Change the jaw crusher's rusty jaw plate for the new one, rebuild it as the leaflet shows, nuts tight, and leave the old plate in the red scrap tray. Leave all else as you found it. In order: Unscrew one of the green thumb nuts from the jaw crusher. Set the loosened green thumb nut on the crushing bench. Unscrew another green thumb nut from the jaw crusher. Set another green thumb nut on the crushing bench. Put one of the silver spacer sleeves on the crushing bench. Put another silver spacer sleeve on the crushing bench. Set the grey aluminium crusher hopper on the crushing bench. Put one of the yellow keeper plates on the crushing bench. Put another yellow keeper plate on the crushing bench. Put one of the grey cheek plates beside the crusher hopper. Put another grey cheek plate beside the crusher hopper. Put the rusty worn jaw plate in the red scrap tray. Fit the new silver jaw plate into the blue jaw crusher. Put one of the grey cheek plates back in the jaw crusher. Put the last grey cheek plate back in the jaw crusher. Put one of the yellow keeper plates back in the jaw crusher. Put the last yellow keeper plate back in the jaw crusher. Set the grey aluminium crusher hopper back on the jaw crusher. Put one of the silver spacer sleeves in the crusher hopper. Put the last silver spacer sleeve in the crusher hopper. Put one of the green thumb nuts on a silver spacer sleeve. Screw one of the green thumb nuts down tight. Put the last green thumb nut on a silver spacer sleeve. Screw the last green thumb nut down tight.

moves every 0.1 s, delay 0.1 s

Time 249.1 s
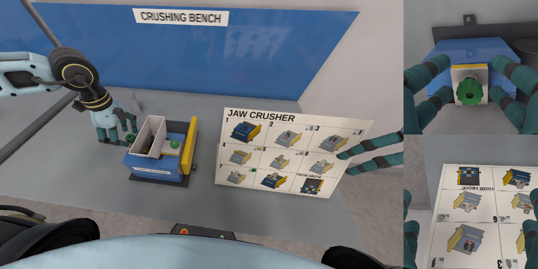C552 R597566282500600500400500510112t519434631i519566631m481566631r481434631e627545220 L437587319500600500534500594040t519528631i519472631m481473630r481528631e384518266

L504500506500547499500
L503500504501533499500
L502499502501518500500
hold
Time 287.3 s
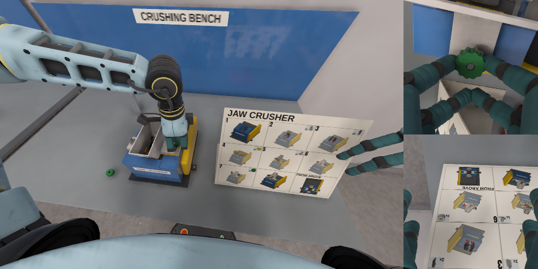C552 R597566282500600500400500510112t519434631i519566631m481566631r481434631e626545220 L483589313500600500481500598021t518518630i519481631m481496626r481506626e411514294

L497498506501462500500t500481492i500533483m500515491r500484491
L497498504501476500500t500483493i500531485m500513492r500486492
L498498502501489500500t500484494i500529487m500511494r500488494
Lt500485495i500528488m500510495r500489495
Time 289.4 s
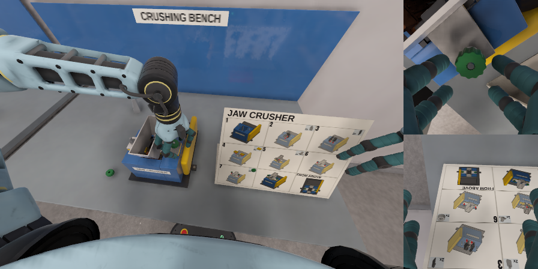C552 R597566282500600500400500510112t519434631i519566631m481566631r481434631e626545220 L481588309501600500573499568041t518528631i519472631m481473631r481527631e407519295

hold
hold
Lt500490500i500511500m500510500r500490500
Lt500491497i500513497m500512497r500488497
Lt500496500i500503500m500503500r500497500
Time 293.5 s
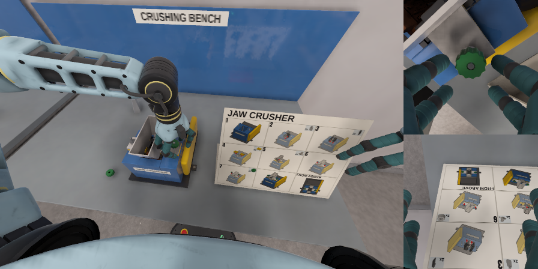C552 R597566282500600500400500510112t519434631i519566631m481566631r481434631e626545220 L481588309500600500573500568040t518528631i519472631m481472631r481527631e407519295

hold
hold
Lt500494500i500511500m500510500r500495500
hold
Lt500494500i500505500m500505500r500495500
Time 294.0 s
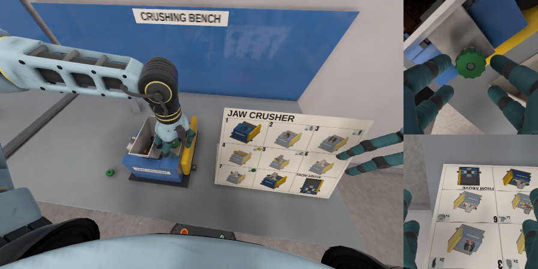C552 R597566282500600500400500510112t519434631i519566631m481566631r481434631e626545220 L481588309500600500573500568030t518523631i519478631m481478631r481525631e407519295

Lt500494500m500504500r500495500
Lt500499500r500495500
Lt500494498i500510497m500508498r500492498
Lt500482492i500529487m500525488r500476489
Lt500473486i500541476m500536477r500464478
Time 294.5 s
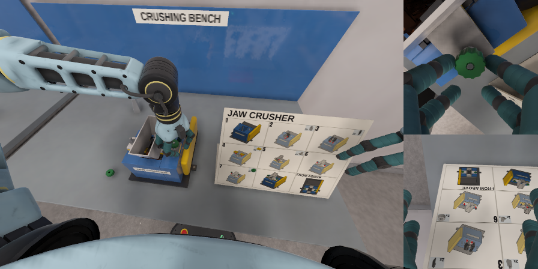C552 R597566282500600500400500510112t519434631i519566631m481566631r481434631e626545220 L481588309500600500573500568026t518520631i519479631m481485630r481517630e407519295

L500499500500492499500t500476488i500537479m500527483r500473484
L501498501500477500500t500478491i500534483m500516491r500484491
L502498503501464500500t500484494i500526489m500509496r500491496e505493499
L502498505501457500500t500490498i500517495m500500501r500500501
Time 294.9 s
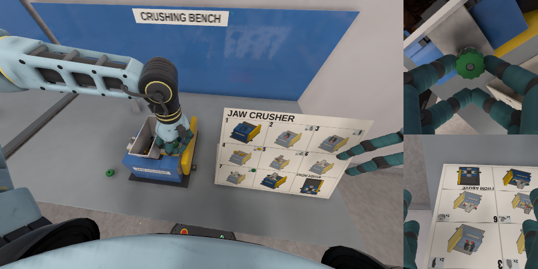C552 R597566281500600500400500510112t519434631i519566631m481566631r481434631e626545220 L482589309500600500563500578023t518518630i519480631m481496625r481506626e408518295

L501498506501454500500t500492498i500514496m500498502r500502502
L500499506500453500500t500491497i500516495m500500501r500500501e505493499
L500500507500453500500i500516495
L499500507500453500500
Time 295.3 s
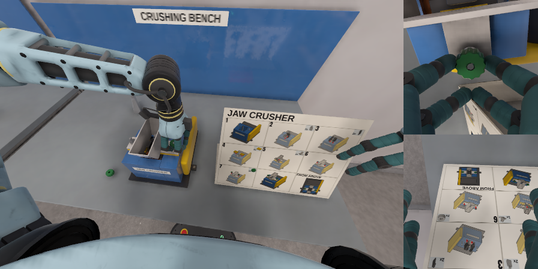C552 R597566282500600500400500510112t519434631i519566631m481566631r481434631e626545220 L482588312500600500515500599024t518519631i519480631m481494627r481509628e410515294

L498500507500453500500t501492498i500514496m500499500r500501500e505493498
L498500507501454500500t501493498i500513496
L498500506501462500500m500498500r500502500
L498500503501476500500t500494499i500512497m500498501r500503501
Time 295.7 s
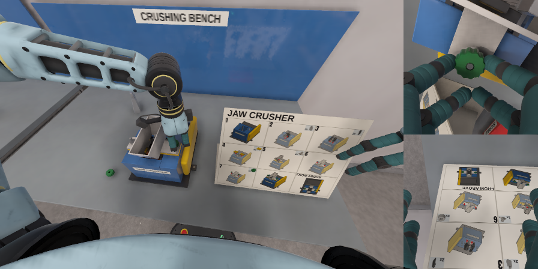C552 R597566282500600500400500510112t519434631i519566631m481566631r481434631e626545220 L482588314500600500462500593024t519519631i519479631m481493627r481509628e411513294

Li500511497m500497501
Lt500494498i500512496m500499500r500501500
Lt500494498m500499500r500501500
Lt500495499i500510497m500498501r500502501
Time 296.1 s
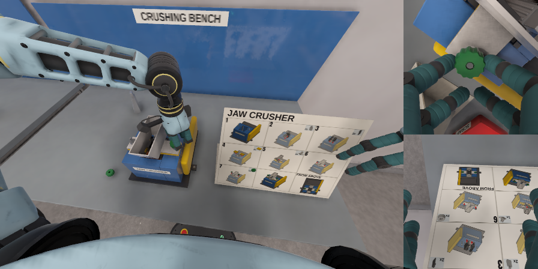C552 R597566282500600500400500510112t519434631i519566631m481566631r481434631e626545220 L482588315500600501449499586024t519519631i519479631m481491628r481511628e412512293

L499500499500502500500t500497499i500507498r500502501
L500500497500515500500t500499499i500502499m500499500r500501500
L501500495500530500500t500501500i500499500e497508504
L501500493500541500500t500503500i500497500m500498500r500502500
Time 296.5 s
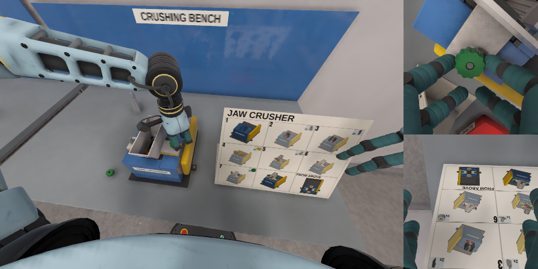C552 R597566282500600500400500510112t519434631i519566631m481566631r481434631e626545220 L482588314499600501461499592027t519520631i519478631m481490628r481513629e412513293

L501500492500545499500t500505500i500495500m500495500r500504500
L500500492500546499500t500509500i500491500m500486502r500512502e495510504
L499500492500547500500t500506500i500495500m500486502r500512502
L498499491500547500500i500498500m500488502r500510502
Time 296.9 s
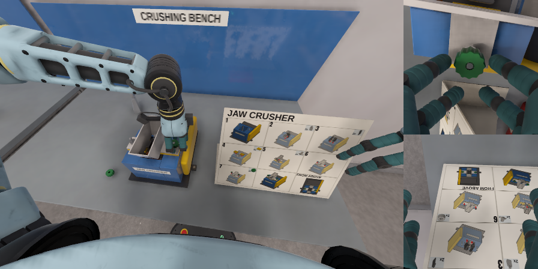C552 R597566282500600500400500510112t519434631i519566631m481566631r481434631e626545220 L483589312500600501513499599041t519528631i519471632m481480630r481521630e410516295

L497499492500547500500m500493501r500506501e494509502
L496499492500546500500m500496501
L495500493500544500500r500502500
L496500495500531500500
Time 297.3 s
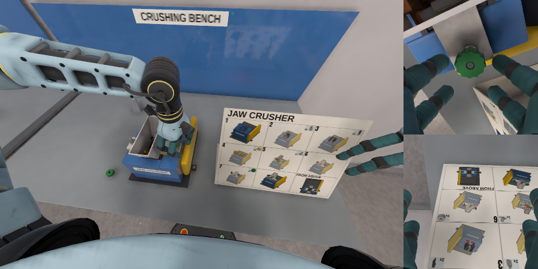C552 R597566282500600500400500510112t519434631i519566631m481566631r481434631e626545220 L482588309500600501562499578041t519528631i519471632m481473631r481527631e408518295

L497500497500517500500m500499500r500501500
hold
hold
hold
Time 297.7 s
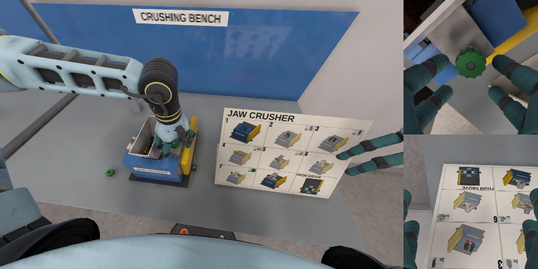C552 R597566282500600500400500510112t519434631i519566631m481566631r481434631e626545220 L481589309500600500573500568041t519528631i519471632m481472631r481528631e407519295

hold
Lt500489500i500511500m500510500r500490500
Lt500491498i500514497m500513497r500487497
Lt500496500i500505500m500504500r500496500
Lt500498499i500504498m500503499r500497499
Lt500484495i500523491m500521492r500480492
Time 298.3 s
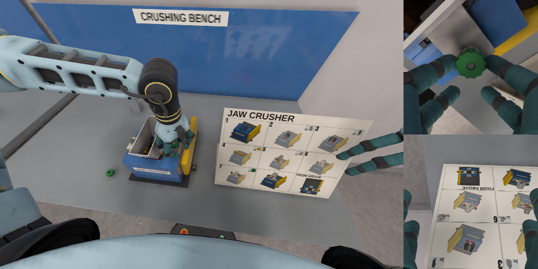C552 R597566282500600500400500510112t519434631i519566631m481566631r481434631e626545220 L481589309500600500573500568027t519522631i519479631m481481630r481519630e407519295

Lt500472487i500540476m500538478r500462478
Lt500467482i500546467m500541470r500459470
Lt500471484i500542471m500526481r500474481
L500499500500492500500t500473487i500539476m500523485r500478485e500502501
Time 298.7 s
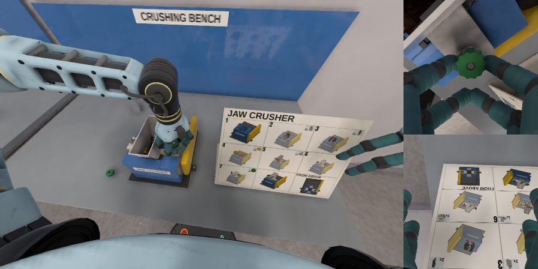C552 R597566282500600500400500510112t519434631i519566631m481566631r481434631e626545220 L481589309500600500573500568021t519518630i519481630m481495625r481505625e407519295

L501498502500478500500t500476490i500536480m500519489r500481489
L502498504500464500500t500478491i500534482m500517490r500483491
L503498505500457500500t500479492i500532484m500516492r500485492e506493499
L502498506501454500500t500481493i500530486m500514493r500487493
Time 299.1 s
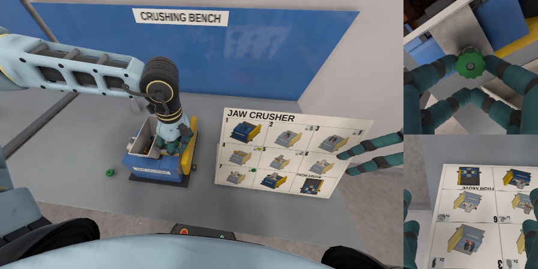C552 R597566282500600500400500510112t519434631i519566631m481566631r481434631e626545220 L482588310500600500553500585022t519518630i519481630m481495626r481505626e409517295

L501499506501453500500t500483493i500528487m500511494r500489494
L500499506501453500500t500485495i500525490m500508496r500492496e504492499
L499499507500453500500t500487495i500522491m500506497r500495497
L498499507500453500500t500488496i500520492m500504498r500496498
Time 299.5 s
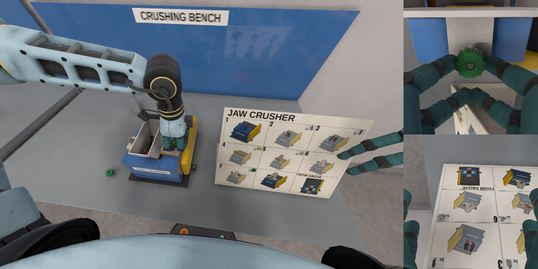C552 R597566282500600500400500510112t519434631i519566631m481566631r481434631e626545220 L483588312500600501501499600022t519519630i519480631m481494627r481506626e410515294

L497499506500453500500t500490497i500518494m500502499r500498499e503492497
L497499505501461500500i500517494m500501499
L497499503501476500500r500499499
L498499501t500490497i500516494m500501499r500499500
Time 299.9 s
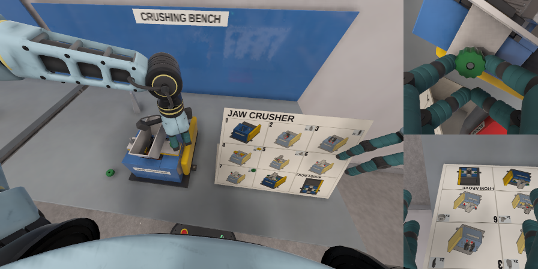C552 R597566282500600500400500510112t519434631i519566631m481566631r481434631e626545220 L482589314500600501453499588023t518519631i519480631m481493627r481507627e411513293

L499499500500497500500
hold
Li500517494
L499499499500503500500t500493498i500513496
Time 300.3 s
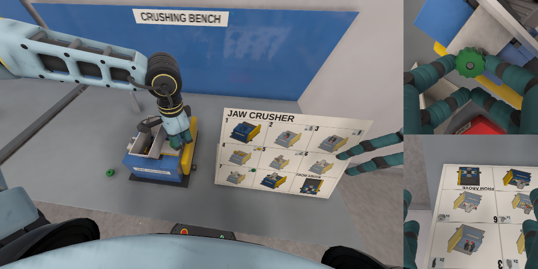C552 R597566282500600500400500510112t519434631i519566631m481566631r481434631e626545220 L482588315500600501449499586023t518519631i519480631m481493627r481507627e411512293

L500499497500515500500t500498500i500504499m500501500r500499500
L501499495500530500500t500501500i500499500m500499500r500501500
L501500493500540500500t500503500i500497500m500497500r500503500e497509504
L501500492500545500500t500505499i500495499m500495500r500506500
